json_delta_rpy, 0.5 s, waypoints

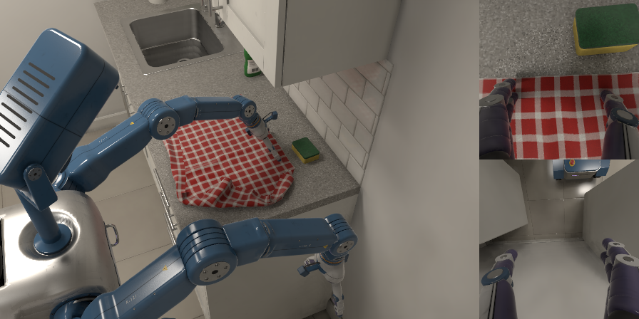R 659 -225 1015, 0 0 -100, 0 100 0, 126, tips 0 -75 146, 12 74 147, -12 74 147. L 795 392 929, 47 0 -88, -8 -100 -4, 126, tips 0 74 146, 12 -74 147, -12 -73 147. Camera 253 -686 2095, 25 65 -72, 93 -38 -2

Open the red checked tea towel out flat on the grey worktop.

{"right": {"position": {"x": 0.4, "y": 0.1, "z": -0.1}, "rotation": {"roll": 0.0, "pitch": -0.1, "yaw": 0.0}}, "left": {"position": {"x": -13.4, "y": -33.9, "z": 49.6}, "rotation": {"roll": -0.4, "pitch": -0.3, "yaw": -2.5}, "grip": 0.89, "thumb": {"thumb_x": 0.0, "thumb_y": -7.3, "thumb_z": 0.2}, "index": {"index_x": 0.0, "index_y": 10.8, "index_z": -0.1}, "middle": {"middle_x": 0.0, "middle_y": 10.6, "middle_z": -0.1}}}
